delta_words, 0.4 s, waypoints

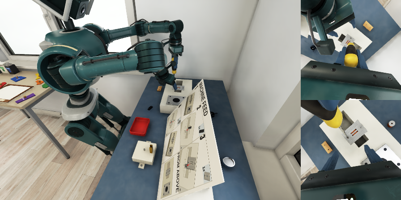R 90 476 740, 33 86 38, 75 0 -66, 80. L 122 356 785, 1 100 0, -16 0 99, 29. Base. Camera 577, -4 62 79, 100 7 0

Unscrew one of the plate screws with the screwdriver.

R right 1 up 1 L down 3 near 1 ccw 57 close 29 B500500500
